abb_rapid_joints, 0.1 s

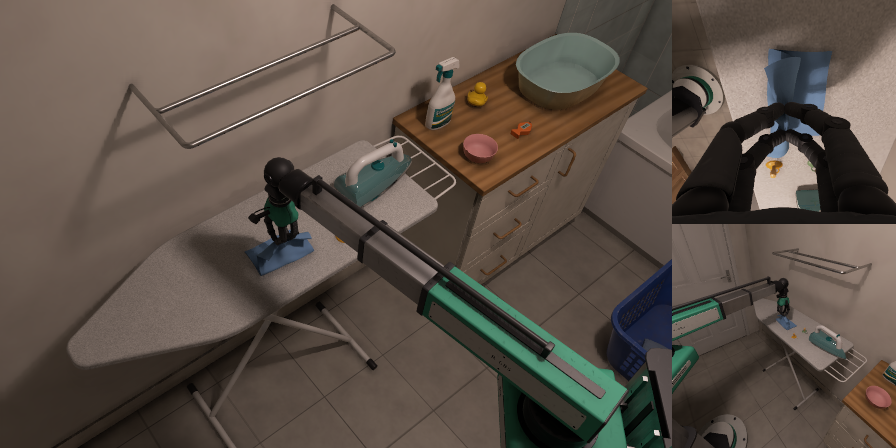R joints 37 158 174 0 -90 11, 701 -486 142, 0 0 -100, 67 -74 0, 0, tips 18 -6 147, 18 8 147, -18 7 147, -18 -4 147. Torso joints 898. Camera 471 579 1487, 5 -64 -76, -99 -12 3
MoveAbsJ [36.8,158.2,174.0,0.1,-90.0,10.9], vmax, fine, tool0;
g_MoveTo 0.0;
Set_thumb [18.1,-6.2,147.2];
Set_index [18.4,8.2,146.5];
Set_middle [-18.4,6.9,146.9];
Set_ring [-18.4,-3.8,146.6];
Set_torso [897.6];

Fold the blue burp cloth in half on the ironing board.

Set_thumb [18.4,27.8,123.4];
Set_index [18.4,-37.5,110.8];
Set_middle [-18.4,-37.3,111.0];
Set_ring [-18.4,39.3,109.9];
Set_torso [869.3];
